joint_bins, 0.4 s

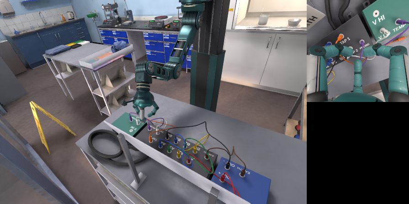R joints -13 46 79 14 -85 156, 643 155 984, 7 -4 -100, -76 -65 -3, 24, tips 0 -20 137, 18 10 137, -18 10 136. Torso joints 666. Base. Camera 939 643 1503, -47 -64 -60, -74 66 -12

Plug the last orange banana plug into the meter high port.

143 95 195 127 95 98 43 128 128 128 128 128 128 128 128 128 128 128 128 128
